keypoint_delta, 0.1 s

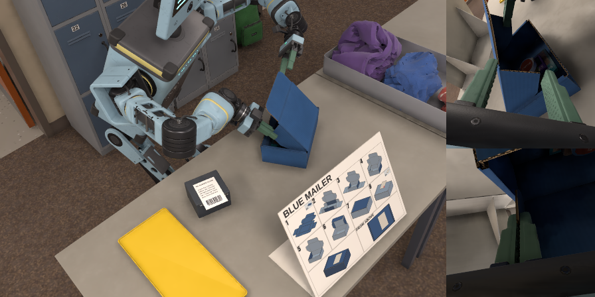R 76 1056 1078, 78 56 -27, 36 -5 93, 2. L 143 983 1347, -28 39 -88, -41 78 47, 53. Base. Camera 1188, -7 72 70, 100 9 0

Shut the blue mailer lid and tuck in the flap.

R502501499499501505496502496 L504515499478452480507450496 B500500500
